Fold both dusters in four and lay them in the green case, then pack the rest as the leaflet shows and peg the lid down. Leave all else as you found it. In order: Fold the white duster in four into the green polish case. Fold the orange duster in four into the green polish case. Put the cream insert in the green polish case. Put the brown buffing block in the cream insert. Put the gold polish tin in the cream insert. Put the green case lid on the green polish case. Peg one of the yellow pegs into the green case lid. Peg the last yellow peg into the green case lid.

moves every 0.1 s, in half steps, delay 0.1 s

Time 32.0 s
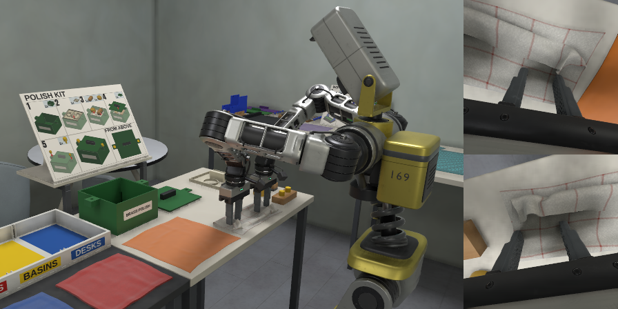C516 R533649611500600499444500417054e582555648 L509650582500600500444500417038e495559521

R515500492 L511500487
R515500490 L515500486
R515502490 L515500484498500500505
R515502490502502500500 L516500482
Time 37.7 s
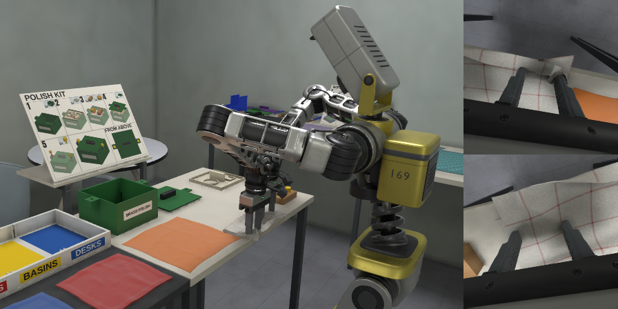C516 R537650602501600500444500417060e579555646 L524650566500600499444499417043e494555514

L500500500500500500496
hold
hold
hold
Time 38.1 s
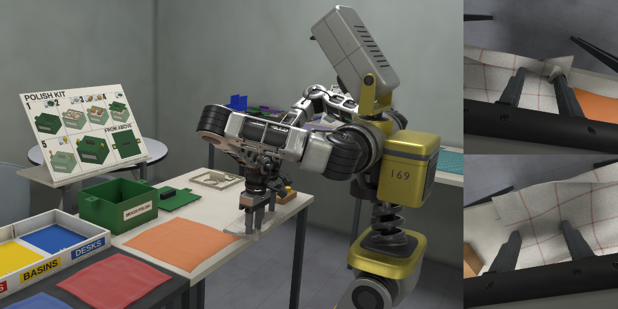C516 R537650602501600500444500417060e578555645 L524650566500600499444499417043e494555514

hold
R500504500 L502500498
L506500495502500500505
L509498491
L511498489500500500497
L511500487
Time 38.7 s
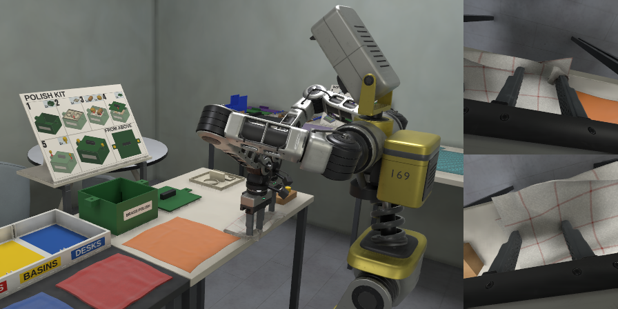C516 R537650602501600500444500417060e578555645 L525649565500600500444500417048e494554513

L511502487
L513500485500500498504
L513500485500500498506
L512502483
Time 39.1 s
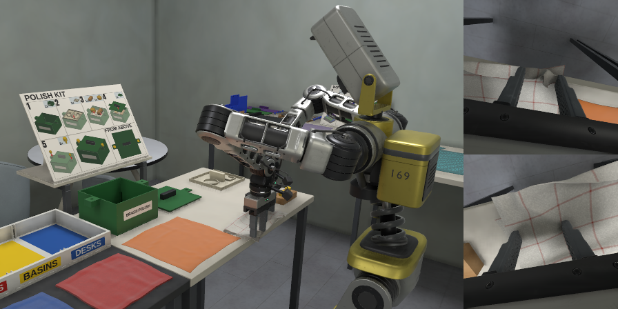C516 R537650602501600500444500417060e578555645 L527649562500600500444500417047e494554512

L512502483
L510502483
L510502483500500500504
L511504485
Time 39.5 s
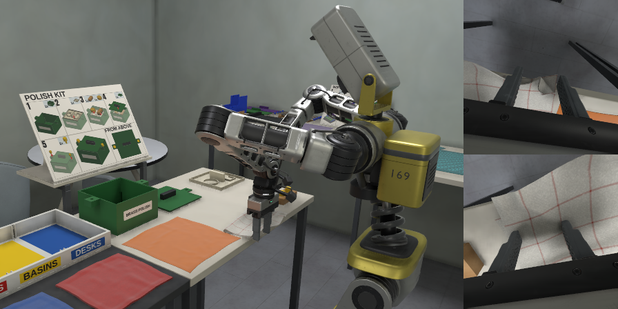C516 R537650602501600500444500417060e578555645 L530650557500600500444500417055e493555510

L509504489
L507502491
L505502491
hold
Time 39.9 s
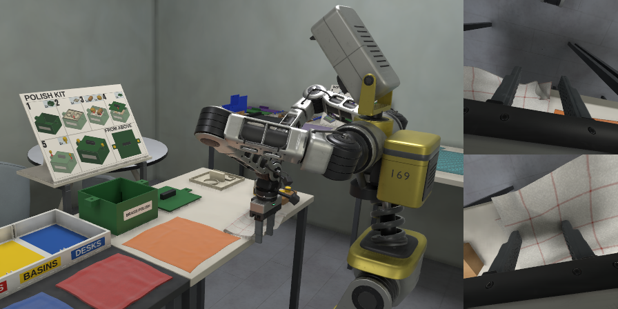C516 R537650602501600500444500417060e578555645 L532650555500600500444500417055e493555509

L500500498500500500504
hold
L500500500500500500497
hold
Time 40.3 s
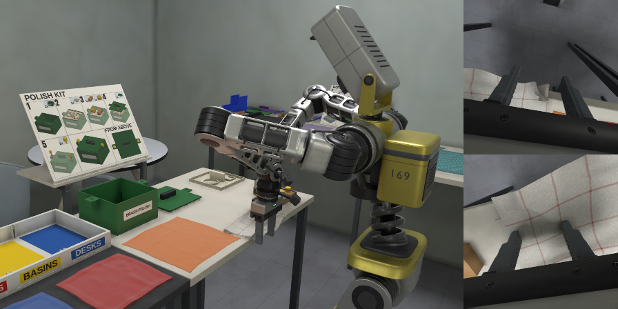C516 R537650602501600500444500417060e578555645 L532650554500600500444500417059e493555509

hold
L500494500
L500488500
L498484502
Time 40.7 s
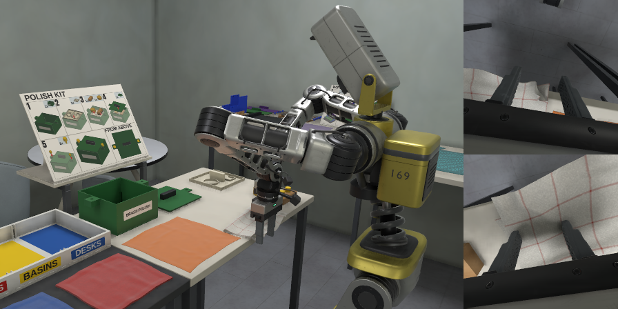C516 R537650602501600500444500417060e578555645 L532650554500600500444500417056e493555509

L496486502
L494490505
L492496505
L485500510
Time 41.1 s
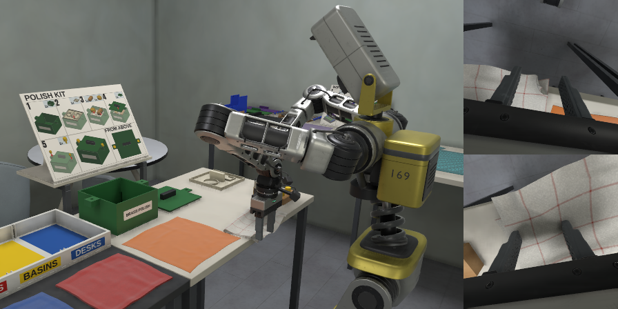C516 R537650602501600500444500417060e578555645 L532647555500600500444500417056e493553508

L481500514
L479502514
L479504510
L481512506
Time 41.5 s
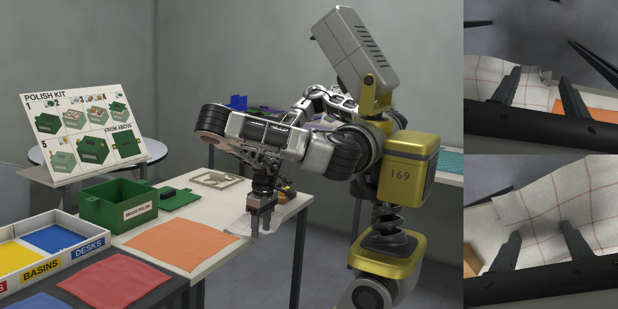C516 R537650602501600500444500417060e578555645 L528647557500600500444500417056e493553508

L486520499
L489516491e497516488
L488506485e495516472
L488500477e496518460
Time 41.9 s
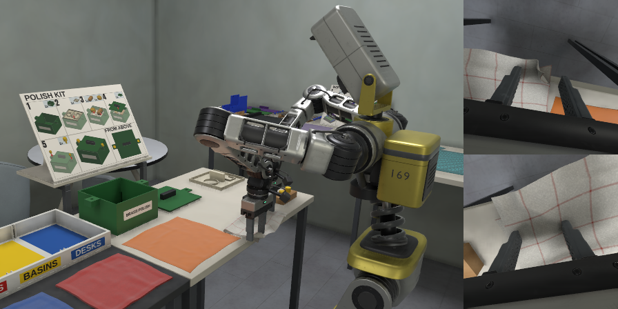C516 R537650602501600500444500417060e578555645 L525650557500600500444500417056e493555506

L485500471
L485500469e499516452
L485500469e499522448
L487500469
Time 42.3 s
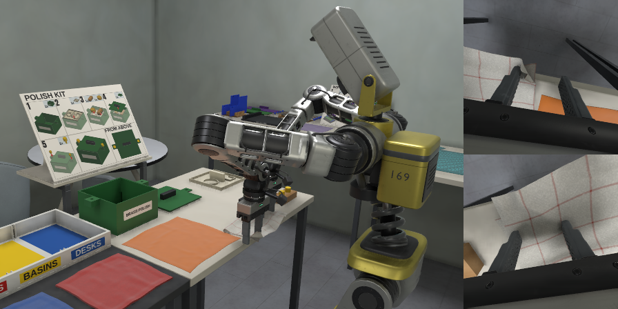C516 R537650602501600500444500417060e579556646 L522650552500600500444500417056e492558497

L485500473
L490494483
L493486495
L492478505
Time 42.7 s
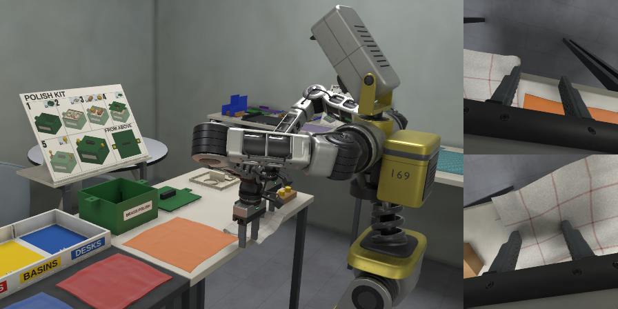C516 R537650602501600500444500417060e578555645 L519650546500600500444500417056e492560489

L491474511500502500503
L489480513500500500503
L491490515498500500495
L496496519
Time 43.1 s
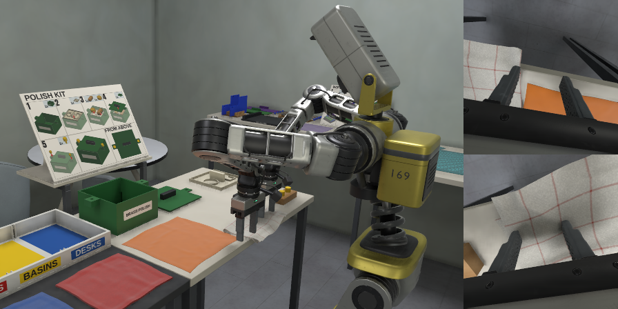C516 R537650602501600500444500417060e578555645 L517645548500600500444501417059e492557488

L496496521
L498496522
L496498524
L497500526
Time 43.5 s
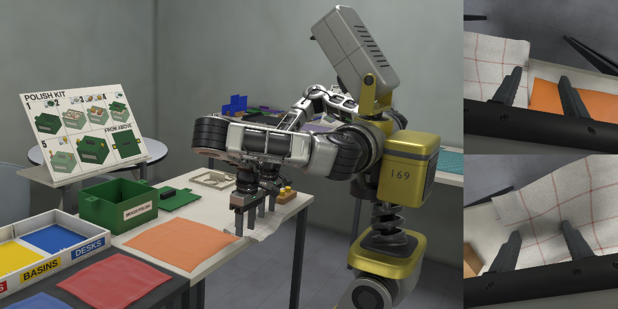C516 R537650602501600500444500417060e578555645 L517644552500600500444500417054e492557493

L498500524502500500503
L500498524
L503498526500500500497
L501498528
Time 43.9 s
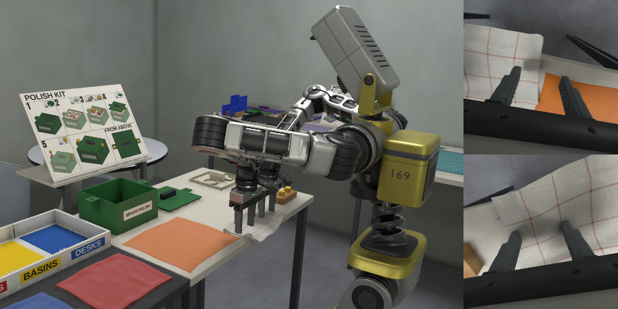C516 R537650602501600500444500417060e578555645 L516644557500600500444500417057e492557497

L501500526
L500502524
L500502522
L500500520
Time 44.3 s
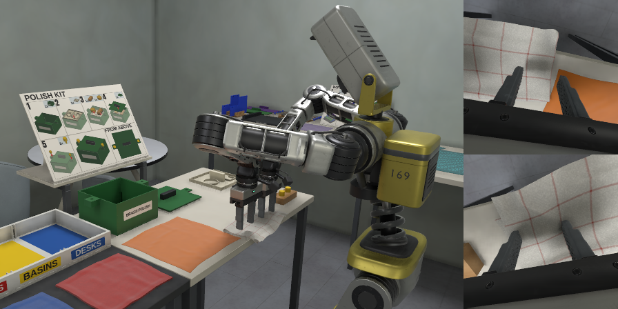C516 R537650602501600500444500417060e578555645 L517644564500600500444500417051e492558504

L502500516
L501500510
hold
hold
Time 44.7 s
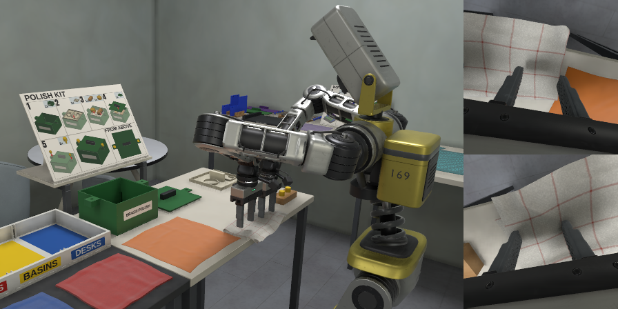C516 R537650602501600500444500417060e578555645 L517643566500600500444500417051e492558506

hold
R502492504 L498498500
R505480506 L498498502500498502504
R505468510 L501496506500496502500
R505464512498498502503 L505496510
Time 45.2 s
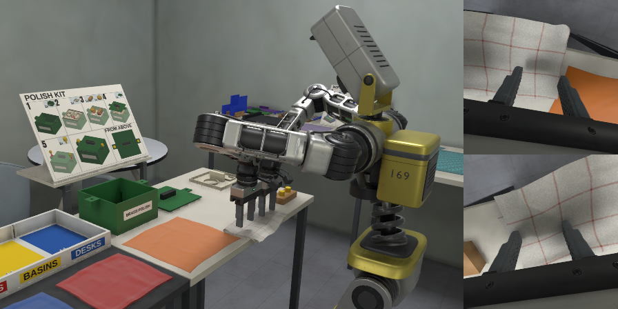C516 R537648603501600500444500417060e580554646 L517643567500600500444500417055e492558506

R506460518 L508498515500496500500
R510460523500500500496 L510500521
R513458531 L515498529502496500500
R518458536500500500494 L518498534
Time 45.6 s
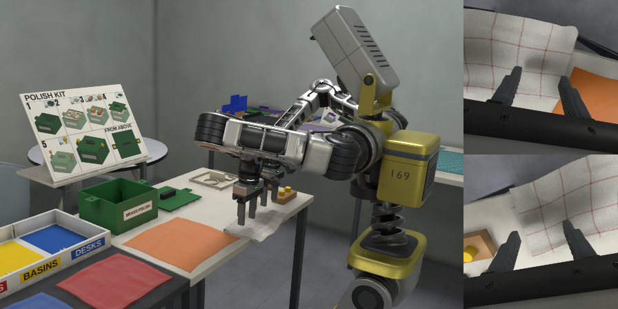C516 R539640607500600499444499417061e585550649 L518643570500600500446500416055e493558510

R520458540500500500500 L520498536500498500500e510496541
R520458542e548478519 L520500534500496500500
R520458540 L517500532500496500500
R518458538500500500497 L517502528
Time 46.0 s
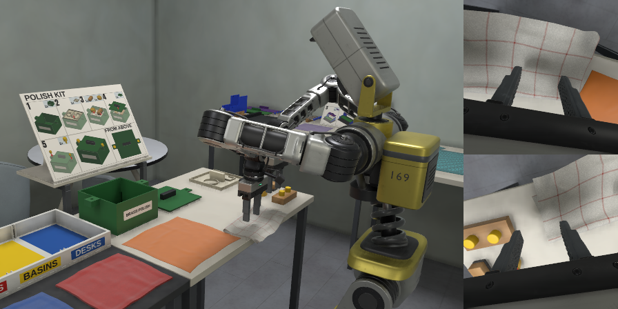C516 R543631615499600499444499417055e596545654 L523642577500600500448500414055e494557518

R516462535 L515508525500498500500
R513464533 L512510523500496500500
R513468531 L510510521
R513472529 L510508519
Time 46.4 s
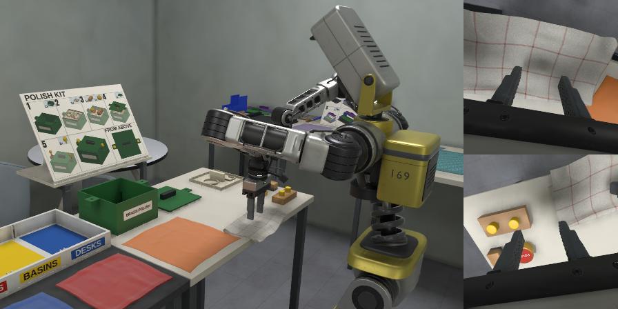C516 R546622622499600499444499417052e605542657 L526644582499600500450500413055e496559524

R510476523 L508508517500498500500
R508482519502500498503 L507508511
R503490512 L505504506
R500496504500500500496
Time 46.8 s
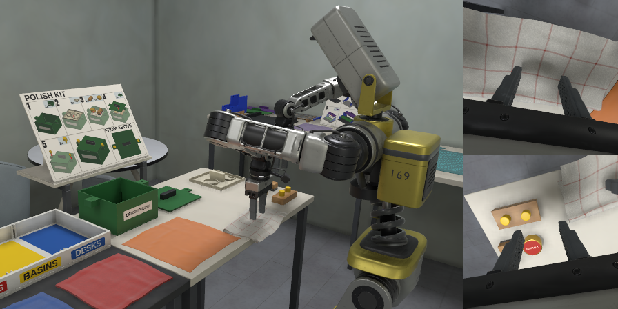C516 R549617627500600499444499417054e611541658 L528645586500600500451500413055e498560528

hold
hold
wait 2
L498506500
L498510502
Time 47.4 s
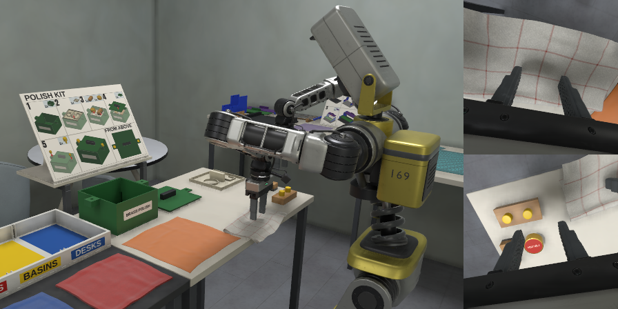C516 R549617628500600499444499417050e612541658 L528645586500600500451500413055e498560528

L498514502
L500514502
L500514500
L500512500
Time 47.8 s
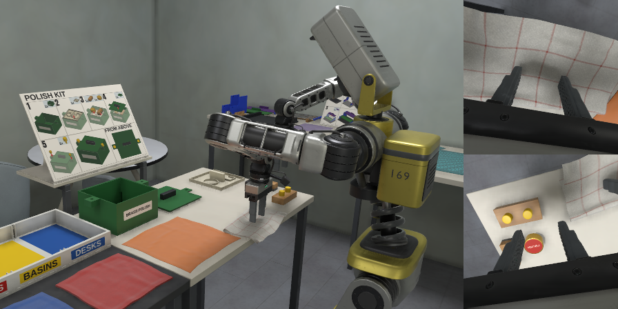C516 R549617628500600499444499417050e612541658 L528648587500600500451500413055e498562529

hold
hold
hold
L500502500
L500504500
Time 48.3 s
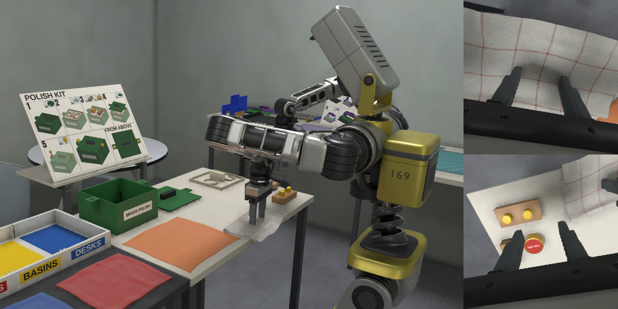C516 R549617628500600499444499417050e612541658 L528650587500600500451500413055e498563529

L500506500
L500508500
L500508500
L500510500
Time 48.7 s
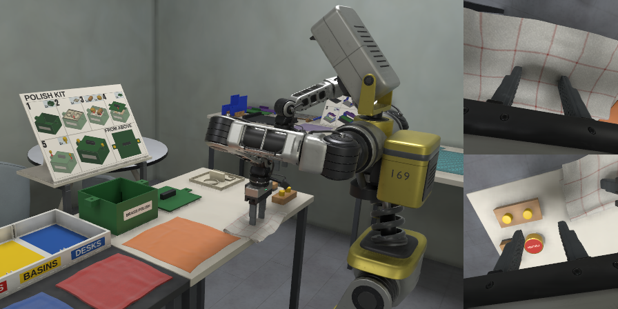C516 R549617628500600499444499417050e612541658 L528650587499600500451500413055e498564529

L500508500500500498495
hold
L500506500500500500500
hold
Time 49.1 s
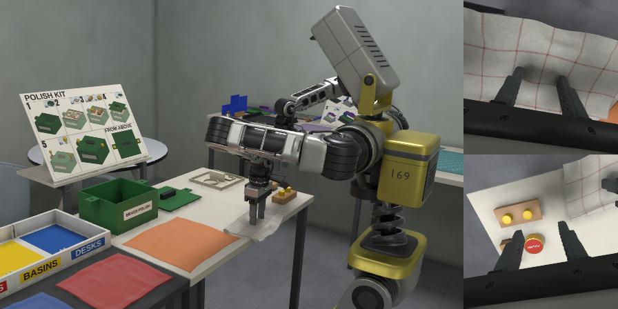C516 R549617628500600499444499417050e612541658 L528650587500600500451500413050e498564529

L500508500500500500495
hold
L500506498
hold
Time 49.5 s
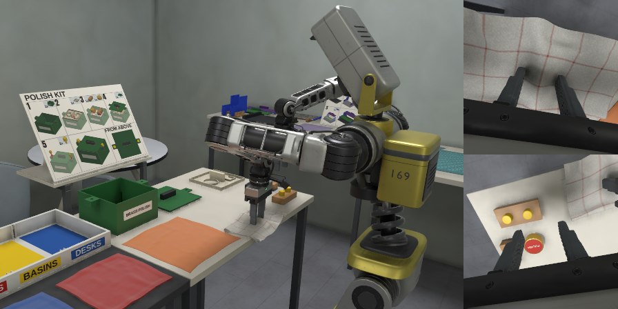C516 R549617628500600499444499417050e612541658 L528650587500600500451500413046e498564529

L500506498500500500495
hold
hold
L500508500
L500508500500500500496
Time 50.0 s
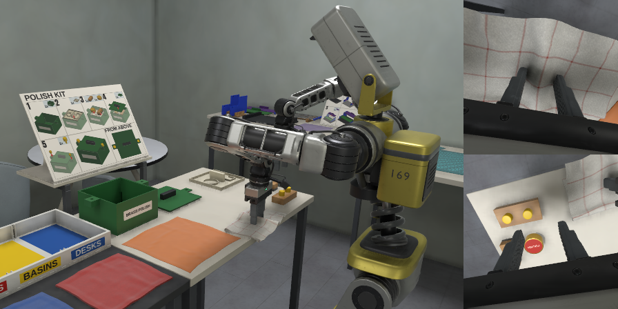C516 R549617628500600499444499417050e612541658 L528650587500600500451500413041e498564529

hold
L500506498
hold
L500506498500500498494
L500508498
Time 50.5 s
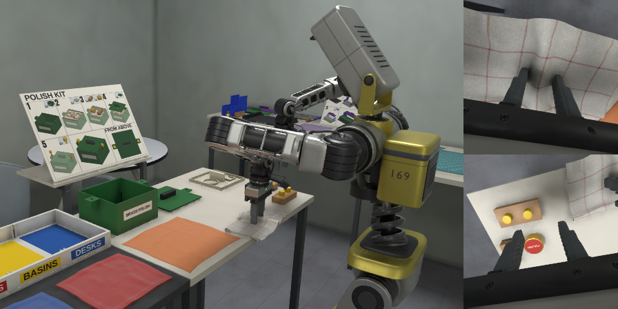C516 R549617628500600499444499417050e612541658 L528650587500600500451500413031e498564529

hold
hold
L500506498500500500496
hold
hold
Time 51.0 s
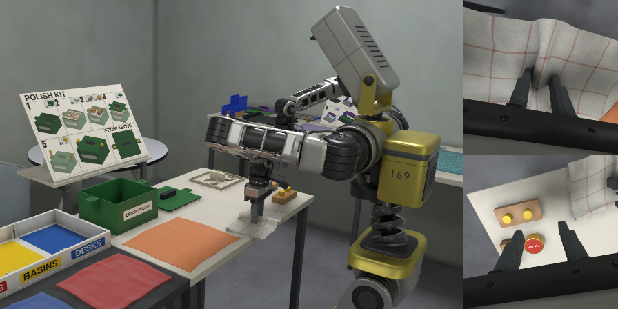C516 R549617628500600499444499417050e612541658 L528650587500600501452500413027e498564529

L500508500
L500508500500500500495
hold
L502506498
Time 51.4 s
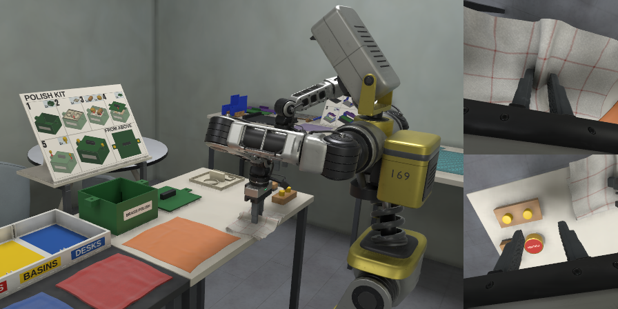C516 R549617628500600499444499417050e612541658 L528650587500600501452500413023e498564529

hold
L500506498500500500495
hold
L500508500
hold
L500506500500500498495
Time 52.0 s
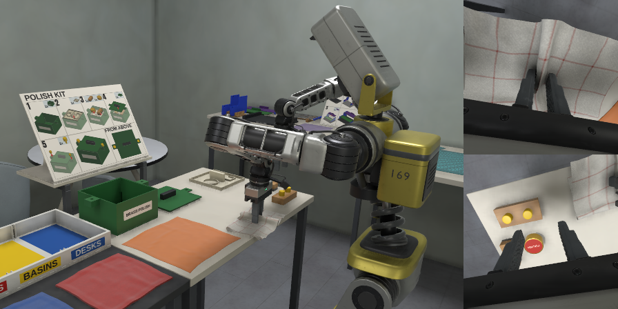C516 R549617628500600499444499417050e612541658 L528650587499600501452500413018e498564529

hold
L500508498
hold
L500506498498500500496
hold
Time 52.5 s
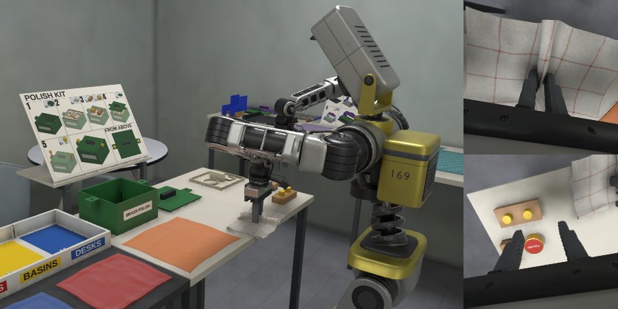C516 R549617628500600499444499417050e612541658 L528650587500600501452501413009e498564529

L502508500500500500500
hold
L500506500500500500497
hold
